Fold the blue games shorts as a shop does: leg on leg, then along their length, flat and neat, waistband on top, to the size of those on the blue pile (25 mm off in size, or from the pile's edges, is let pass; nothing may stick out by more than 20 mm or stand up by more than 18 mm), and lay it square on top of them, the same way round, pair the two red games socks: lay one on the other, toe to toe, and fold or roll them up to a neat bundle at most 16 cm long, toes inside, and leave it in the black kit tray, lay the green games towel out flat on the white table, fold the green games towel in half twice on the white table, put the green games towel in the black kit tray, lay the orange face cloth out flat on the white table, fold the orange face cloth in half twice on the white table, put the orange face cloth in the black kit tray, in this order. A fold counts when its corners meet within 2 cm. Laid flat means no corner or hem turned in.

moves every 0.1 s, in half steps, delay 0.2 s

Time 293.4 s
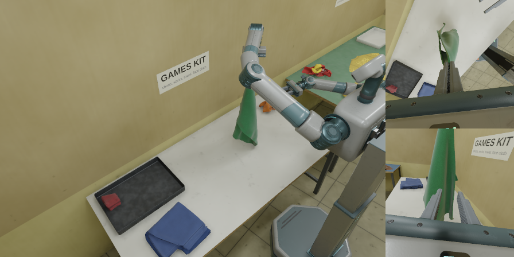C544 R620803632406511468468500595040e764798626 L573741604497599489598501482002e558689529

R504502488 L503498492500516503500e506490499
hold
L499500494500504500500
hold
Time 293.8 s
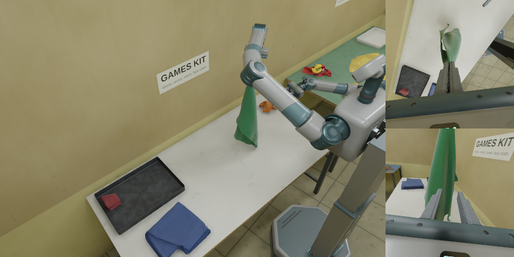C544 R622804631406511468468500595040e765799624 L573741603493599489595504470002e559686528

hold
L501496496
L501496496
hold
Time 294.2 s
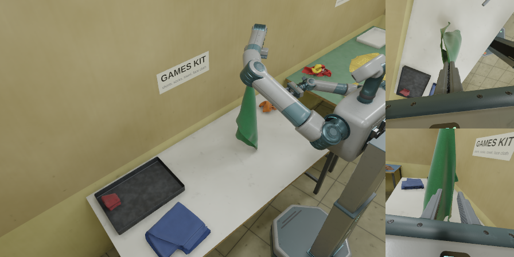C544 R621804631406511468468500595040e766799624 L573741603493599489595504469002e559686528

hold
hold
R498498496 L499500494
hold
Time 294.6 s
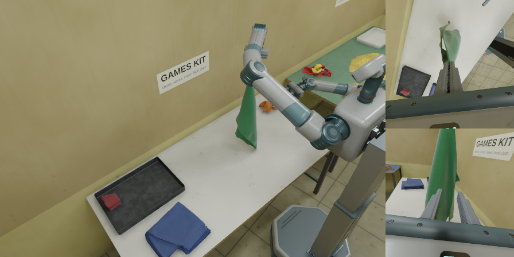C544 R621804630406511468468500595040e766799624 L573741603493599489595504469002e559685528

hold
hold
hold
hold
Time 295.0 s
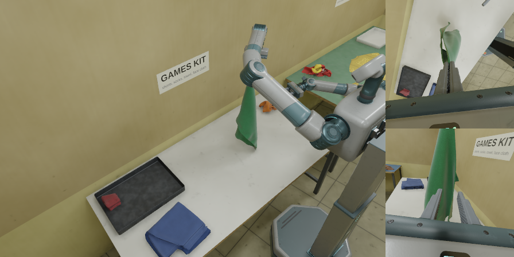C544 R621804630406511468468500595040e765799624 L573741603493599489595504469002e559686527

hold
hold
hold
hold
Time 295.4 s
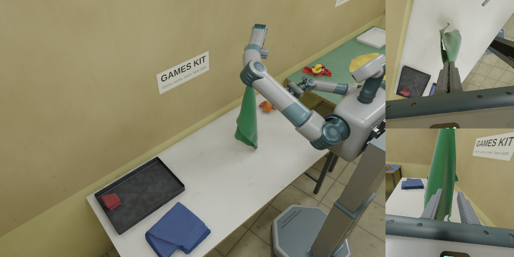C544 R621804630406511468468500595040e765799624 L573741603493599489595504469002e559686527

hold
hold
hold
hold
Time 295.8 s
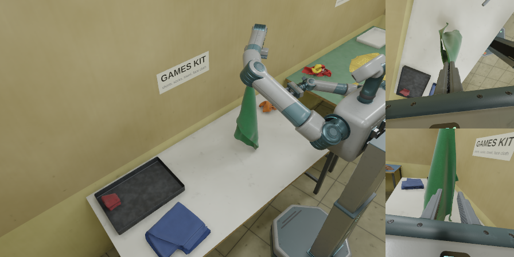C544 R621804630406511468468500595040e765799624 L573741603493599489595504469002e559686527

hold
hold
hold
hold
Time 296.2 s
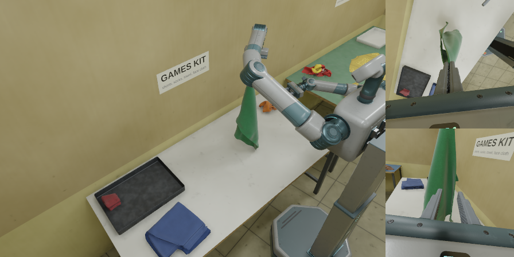C544 R621804630406511468468500595040e765799624 L573741603493599489595504469002e559686527

hold
hold
hold
hold
